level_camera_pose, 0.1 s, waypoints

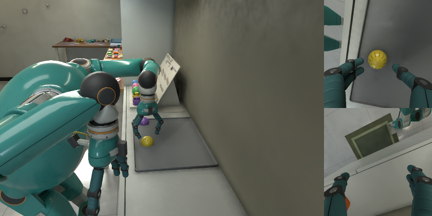R -111 375 416, 0 100 0, 23 0 97, 126, tips 0 -75 146, 12 74 147, -12 74 147. L -51 487 896, 0 100 0, 94 0 35, 64, tips 0 41 145, 12 -40 147, -12 -40 146. Base. Camera 543, 1 38 92, 100 -2 0
R472594354500600500523500597126t500500500i500500500m500500500 L487622474500600500594500535064t500500500i500500500m500500500 B500500500

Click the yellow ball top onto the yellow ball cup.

R472594354500600500521500598126 L487629474500600500594500534064t500501500i500499500m500499500
